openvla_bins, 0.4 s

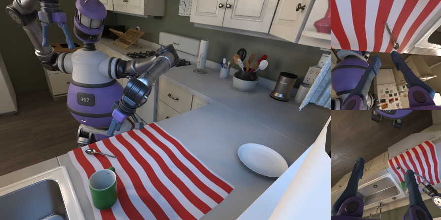R -443 -270 759, -7 87 49, 99 13 -9, 100. L -203 78 725, -51 68 53, -36 39 -85, 28. Camera 1471, 7 -87 -49

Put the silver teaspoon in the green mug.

128 128 128 128 128 128 255 112 167 131 144 87 116 63
